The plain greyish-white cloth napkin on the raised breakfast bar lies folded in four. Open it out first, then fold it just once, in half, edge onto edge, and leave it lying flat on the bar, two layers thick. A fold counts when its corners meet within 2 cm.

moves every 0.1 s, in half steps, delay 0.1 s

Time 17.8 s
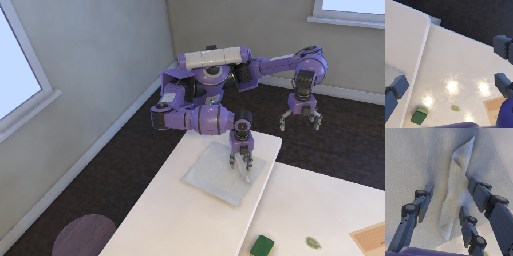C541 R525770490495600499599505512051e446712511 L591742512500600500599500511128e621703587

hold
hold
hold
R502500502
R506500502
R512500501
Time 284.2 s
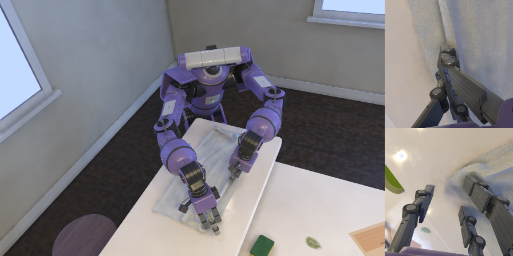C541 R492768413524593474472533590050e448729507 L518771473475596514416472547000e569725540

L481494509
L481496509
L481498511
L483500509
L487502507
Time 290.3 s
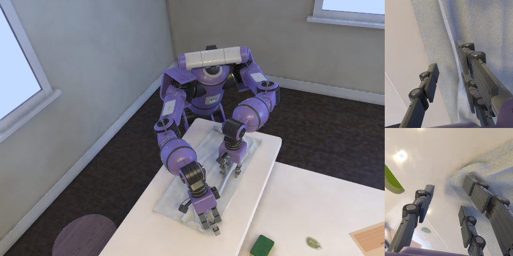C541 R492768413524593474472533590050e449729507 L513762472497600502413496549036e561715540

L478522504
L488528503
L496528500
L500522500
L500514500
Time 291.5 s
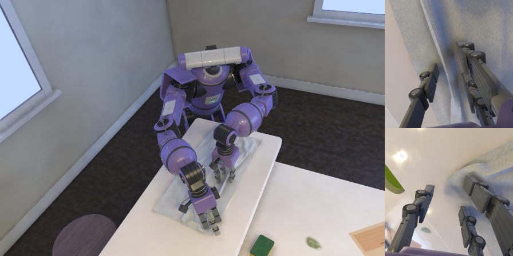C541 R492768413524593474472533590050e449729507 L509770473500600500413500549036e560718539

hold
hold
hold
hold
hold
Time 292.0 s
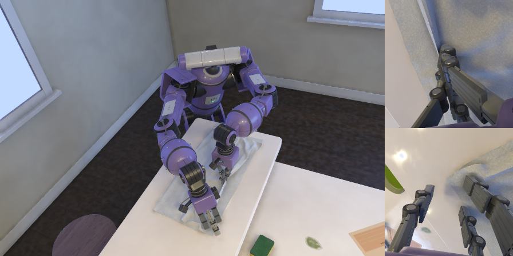C541 R492768413524593474472533590050e449729507 L509770473500600500413500549000e560718539

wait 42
L500502500
hold
L500504500
L500504500
L500506500
hold
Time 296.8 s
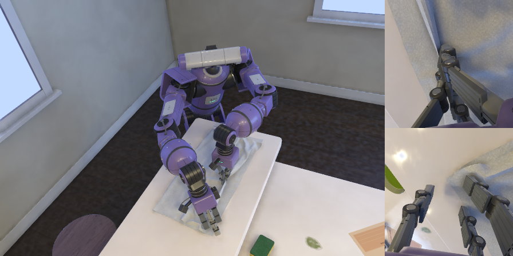C541 R492768413524593474472533590050e449729507 L509771473500600500413500549000e560719539

L502504500
hold
hold
L500504500
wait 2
L500496500
L498488500
L494478502
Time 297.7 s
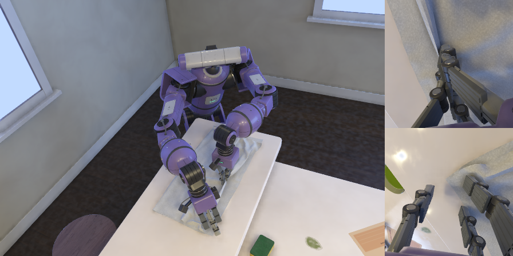C541 R492768413524593474472533590050e449729507 L509771473500600500413500549000e560719539

L492470503
L492470503
L492476505
L494482504
L498488502
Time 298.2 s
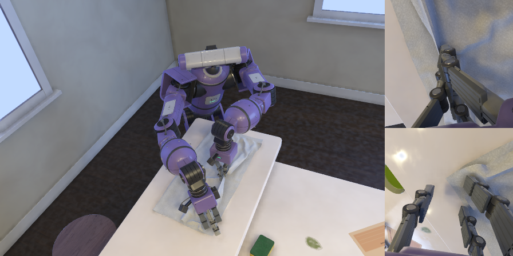C541 R492768413524593474472533590050e449729507 L507764474500600500413500549000e558715539

L500494500
hold
hold
hold
L500500502495500490500
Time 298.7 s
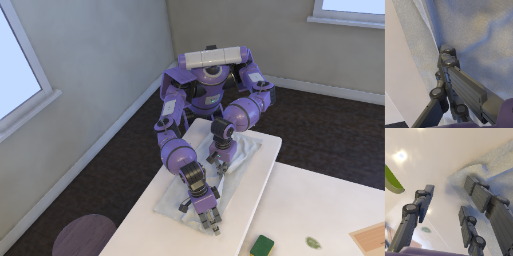C541 R492768413524593474473533590050e449729507 L507762474500600500413500549000e557714540

L500502502489500481500
L498500500486500475500
L498502500484502471500
L496508502484502469500
L496512504484500473500e476480504
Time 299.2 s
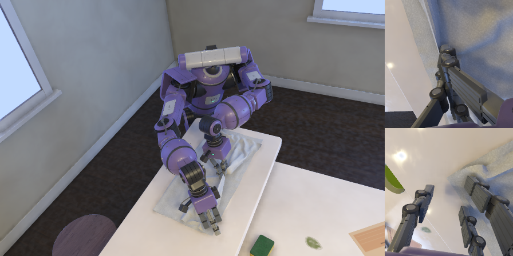C541 R492768414524593474473533590050e449729507 L506763474520597489415523548000e554711540

L492518505488500479500
L490520505493500487500
L485522507
L483522507504500506500
L483520507509500515500
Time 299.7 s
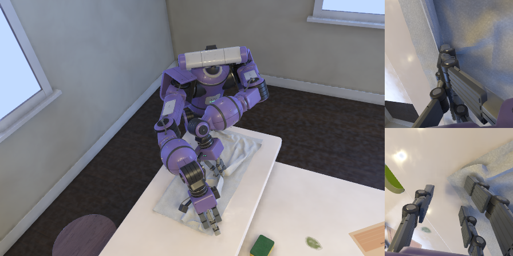C541 R492768414524593474473533590050e449729507 L503768475532593482419537546000e549709541

L486516505511500519500
L490510505509500517500
L494506504507500513500
L496502500505500508500
hold
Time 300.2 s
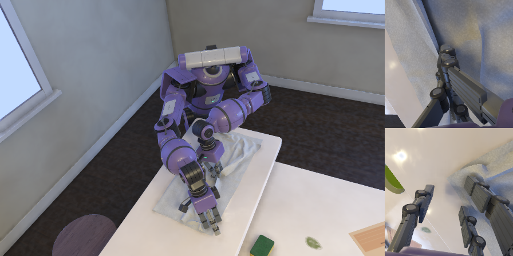C541 R492768414524593474473533590050e449729507 L500771477519598489415521548000e552713540

L500502500
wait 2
L500500500500500500540
L500498500500500500540
L500494500500500500540
L500492498500500500540
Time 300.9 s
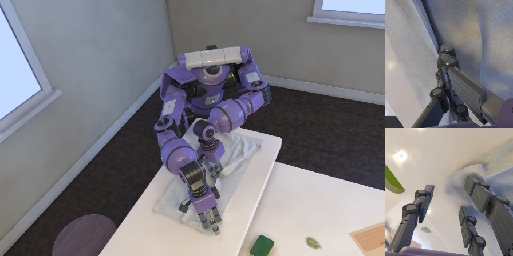C541 R492768414524593474473533590050e449729507 L500770477518598490415521548000e552713540

L500494498500500500540
L500494500500500500540
L500484500500500500531
L500474500
L500466498
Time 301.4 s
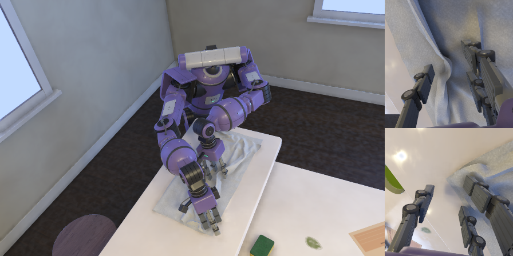C541 R492768413524593474472533590050e449729507 L500767477518598490415520548051e552712540

L500466498
L500478500
hold
hold
hold
L522494506502494502500
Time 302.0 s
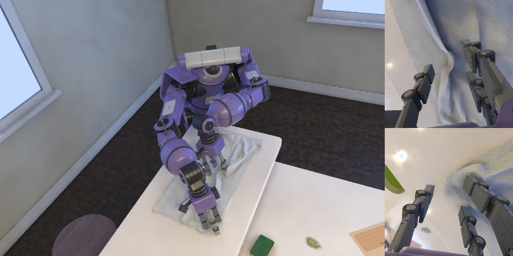C541 R492768413524593474472533590050e449729507 L500761477518598490415520548051e551709541

L543486512504488506500
L565480519505484510500
R502502500 L576482526505482512500
L584486533503478510500
L585492539503474508500
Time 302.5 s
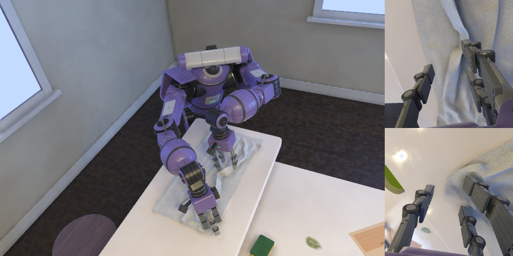C541 R492768413524593474472533590050e449729507 L513758481512599494409514539051e565707543

L587500545502472506500
L588506551502472506500
L590508553500472504500
L588508551500472504500
L578514550502474504500
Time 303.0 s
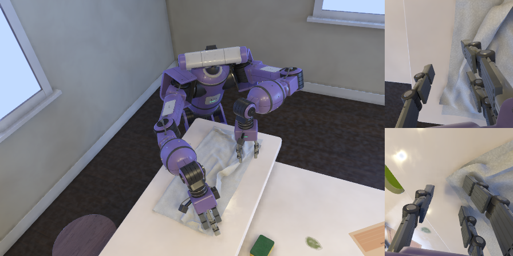C541 R492768413524593474472533590050e448729507 L537758493507600496401508515051e593707554

L568520548502480502500e568502556
L551528540502488500500
L535532533502494500500
L522534524
L513530513
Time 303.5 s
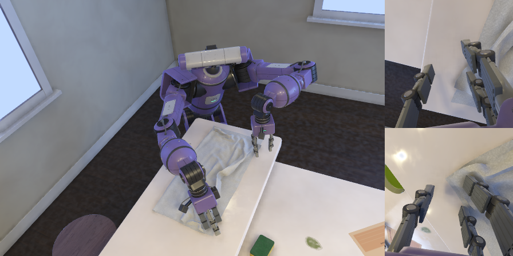C541 R492768414525593474472533590050e449729507 L553764505505600496400505499051e610709567

L506524504500500500500
L500520502
L498514500
L500510498
hold
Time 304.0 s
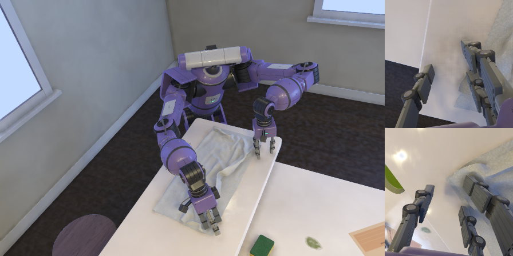C541 R492768413524593474472533590050e448729507 L555770507505600496400505499051e612712568

hold
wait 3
L500502502
L502502504
L505502508
L507502515
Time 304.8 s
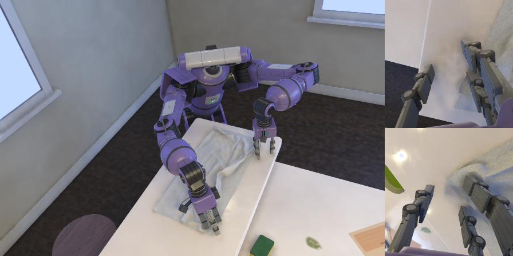C541 R492768413524593474472533590050e448729507 L555770508505600497400505499051e613712569

L509502517
L509502517
L509502519
L509502519
L511502519
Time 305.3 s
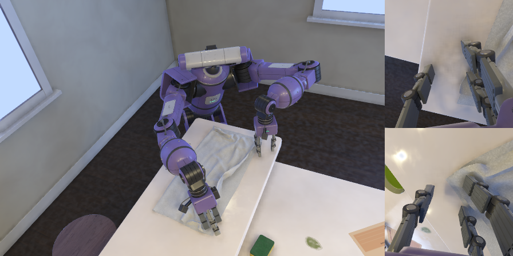C541 R492768413525593474472533590050e448729507 L557770512505600496400505499051e615712572

L509502519
L509502517
L509502517
L507502515
L505502510
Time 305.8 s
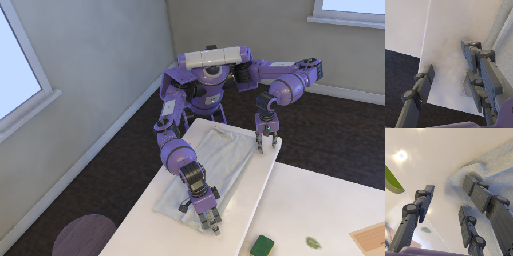C541 R492768413525593474472533590050e448729507 L560770517505600496400505499051e619712576

L504502504
L502502502
hold
hold
L502500502
L504496504
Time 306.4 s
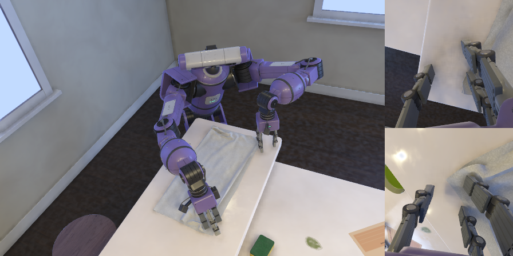C541 R492768414525593474473533590050e449729507 L560770518505600496400505498051e620712577

L505496508
L507496513
L511498519
L512500523
L514500525
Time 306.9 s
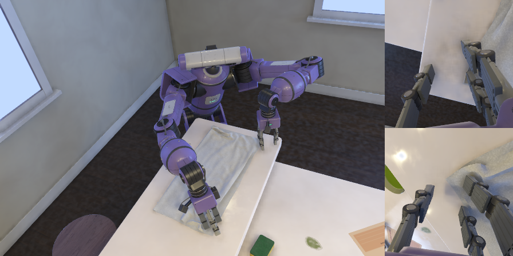C541 R492768413524593474472533590050e449729507 L562769521505600496400505499051e621712580

L514498523
L511494519
L505486514
L497472508e497482508
L494464504
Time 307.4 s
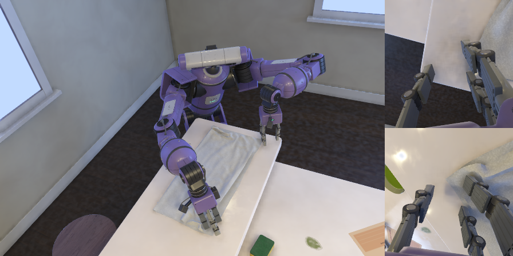C541 R492768413524593474472533590050e448729507 L565768527505600496400505499051e625711586

L492470501
L494480500
L498490498
hold
hold
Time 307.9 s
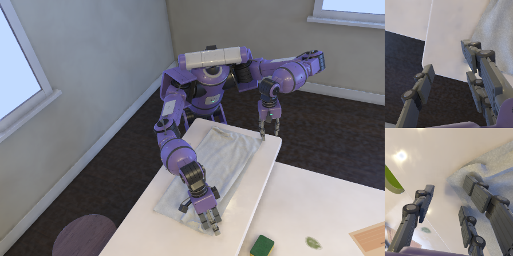C541 R492768413524593474472533590050e448729507 L564761528505600496400505499051e623708586

L484500499502510502460
L466498499504520504460
L450498500504526504460
L442498501504532506460
L440498503503534508466
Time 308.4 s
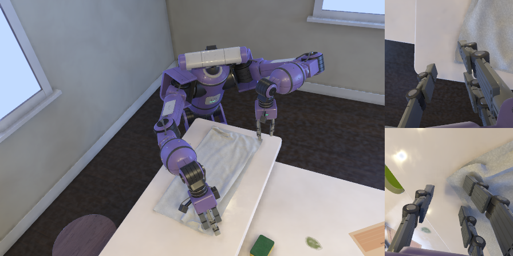C541 R492768413524593474472533590050e448729507 L558761528503600498401503511034e621708582

L440496503503534508500
L440496501504534506500e473494466
L440496501504534506500
L442500501504534506500
L446504500504534504500
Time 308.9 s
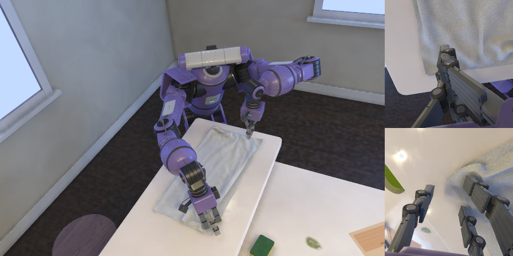C541 R492768413524593474472533590050e449729507 L539760529496600502411496546000e612708570

L450506498502536504500
R500502498 L452510500502538502500
L454512500500536500500
L454510498500536500500
L454510496500536502500
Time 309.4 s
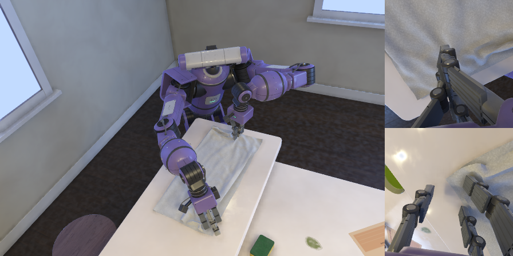C541 R492768413524593474472533590050e449729507 L527762529496600505430493571000e605710562

L456514496500536502500
L460520501500536500500
L465526505500534500500e476512478
L475530514500528500500e483512485
L482530525500522500500e495512492
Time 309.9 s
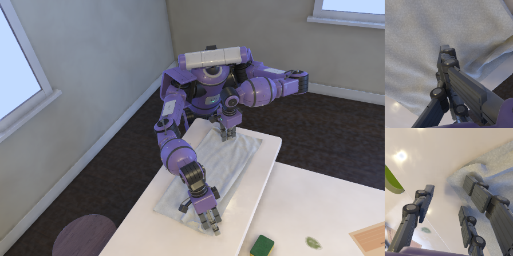C541 R492768413524593474472533590050e449729507 L516766529497600507457493590000e596713554

L487522539500514502500
L488512549500506502500
L488504555500502500500
L487502557
L487500557
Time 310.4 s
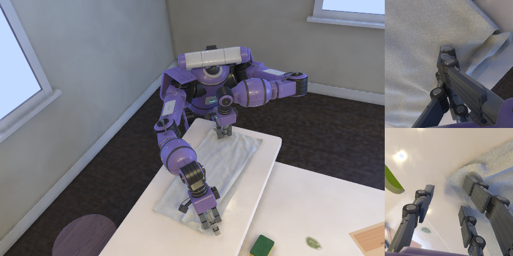C541 R492768413524593474472533590050e449729507 L512771541498600506468493595000e596715553

L487500559
L487500559
L487500557e494482502
L490492549
L493484542
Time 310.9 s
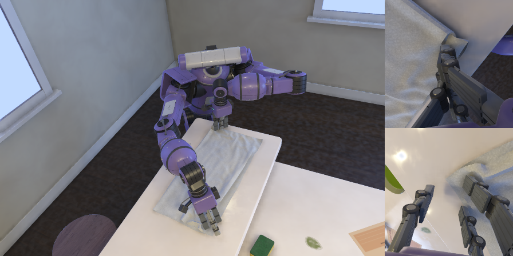C541 R492768413524593474472533590050e449729507 L508771557498600506468493595000e594711553

L492470527
L495462516
L498466506
L498476500
L500488498
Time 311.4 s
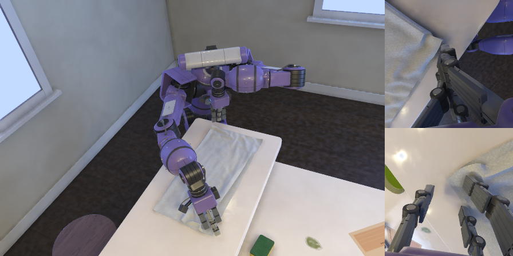C541 R492768413524593474472533590050e449729507 L507764564498600506468493595000e592705555

hold
hold
hold
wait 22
L507498493498492500540
L515498487498482498540
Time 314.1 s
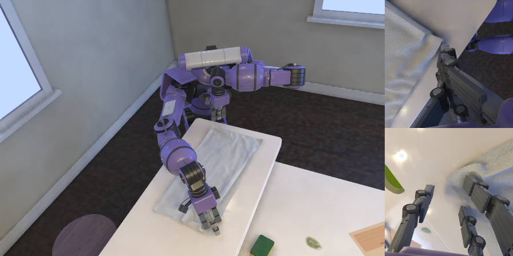C541 R492768413524593474472533590050e449729507 L507762564498600507468493595000e592705555

L522498482498476498540
L524498478498472498540
L528498476498468498540
L530496474496466498535
L532496473496466498500
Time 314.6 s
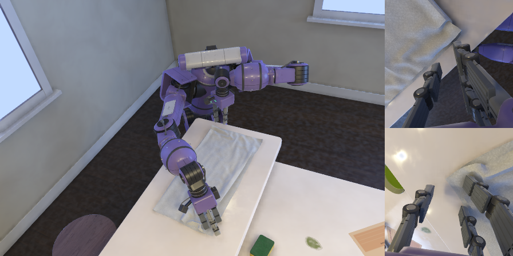C541 R492768413524593474472533590050e449729507 L512761559498600505447495585036e598704559

L532498473496464498500e524488526
L532498473496464498500
L530496472496466498500
L530496472498464496500
L532496473496464496500
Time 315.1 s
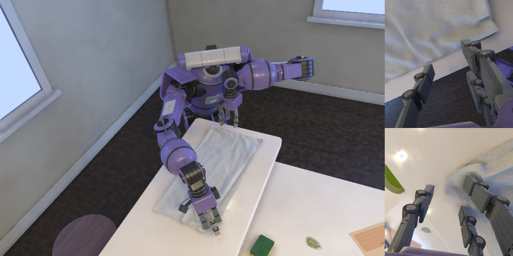C541 R492768413524593474472533590050e449729507 L521761551499600501422499563051e605702566

L532498473496466498500
L532496473496466498500
L532496473496464496500
L530498472496464496500
L530498472496466498500
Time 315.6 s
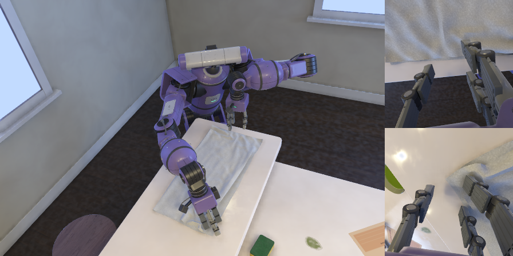C541 R492768413524593474472533590050e449729507 L530759544502600498406503533051e609701570

L534498473498468498500e511494517
L539502467498472498500e513494519
L541504461498476498500e513504513
L548508456498482498500
L554514450498488498500
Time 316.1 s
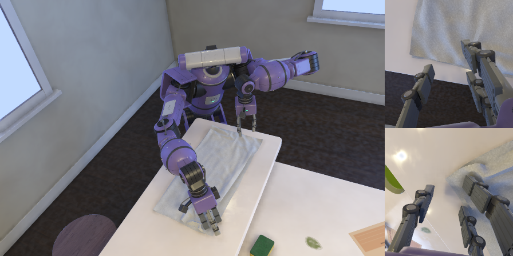C541 R492768413524593474472533590050e449729507 L540760535504600497400505505051e612701574

L556518448
L554518448
L548516454
L539512463
L526510474
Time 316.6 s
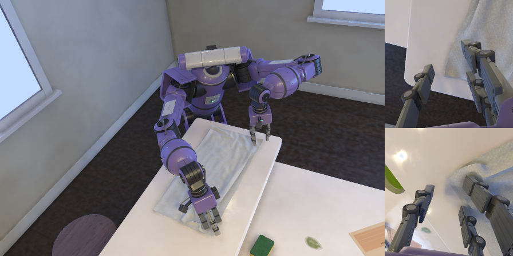C541 R492768413524593474472533590050e449729507 L555764520505600497400505499051e617708576

L515506483
L509504491
hold
hold
hold
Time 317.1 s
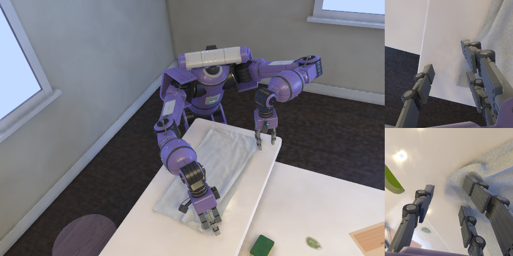C541 R492768413524593474472533590050e449729507 L558765517505600497400505499051e617709576

L502508504
L505518508
L505520506e507502509
L504516502
L502512500
L500510500
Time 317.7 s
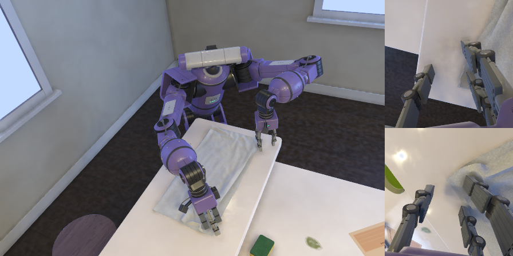C541 R492768413524593474472533590050e449729507 L559769519505600497400505499051e618709577

L500506500
hold
L502502502
L504502504
L504502506
